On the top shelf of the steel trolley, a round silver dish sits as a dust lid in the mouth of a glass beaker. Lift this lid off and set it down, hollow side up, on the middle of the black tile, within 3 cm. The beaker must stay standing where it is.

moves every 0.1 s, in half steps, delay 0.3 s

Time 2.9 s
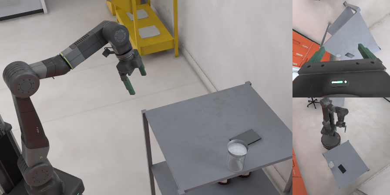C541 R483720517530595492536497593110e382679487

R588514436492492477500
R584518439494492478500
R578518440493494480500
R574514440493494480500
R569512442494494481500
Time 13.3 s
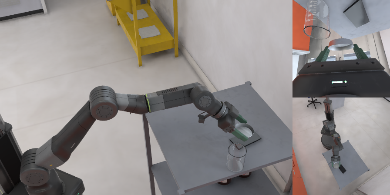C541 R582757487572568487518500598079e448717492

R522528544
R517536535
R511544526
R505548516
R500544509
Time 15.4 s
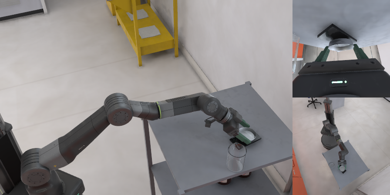C541 R590783502572568487518500598079e457733501

R496506498
R496502498
hold
hold
R498500499500500500522
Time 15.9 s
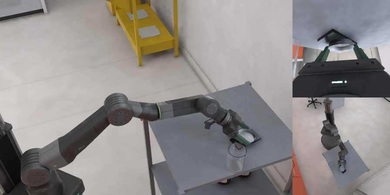C541 R590786502572568487518500598079e457733501

hold
hold
hold
hold
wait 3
R496494500500500500509
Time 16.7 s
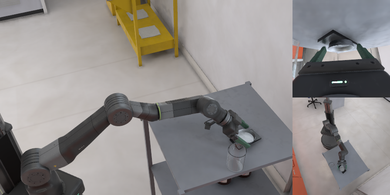C541 R590786502572568487518500598101e457734501

R496490500
R491480500
R486472501
R480464503
R474458502
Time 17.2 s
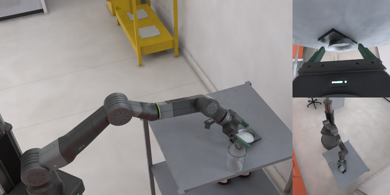C541 R589783502572568487518500598110e456732501

R469452503
R464446508
R458442509
R455438507
R453438506
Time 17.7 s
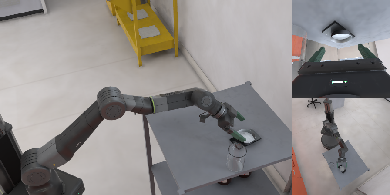C541 R583773503572568487518500598110e449722501

R453440506
R454442504
R455442503
R457446504
R458454506
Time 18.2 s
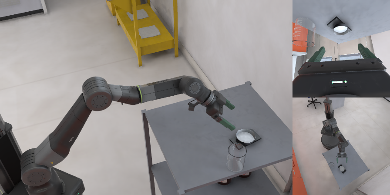C541 R570757505572568487518500598110e437709500

R462462507
R468468505
R473476503
R481484501
R488490500
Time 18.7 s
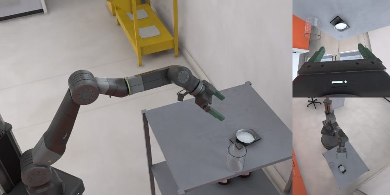C541 R560745507572568487518500598110e428700498

R494494499
hold
hold
hold
hold
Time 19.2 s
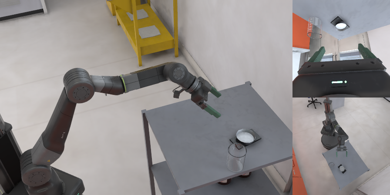C541 R558743507572568487518500598110e425698498

hold
hold
hold
hold
hold
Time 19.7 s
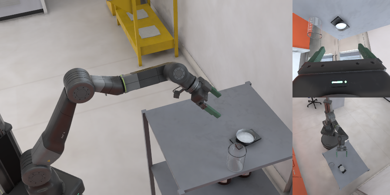C541 R558743507572568487518500598110e425698498

hold
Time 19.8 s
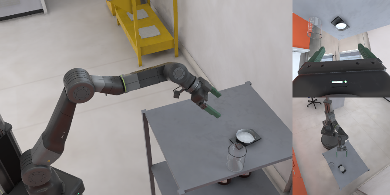C541 R558743507572568487518500598110e425698498

hold
hold
hold
hold
hold
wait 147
done
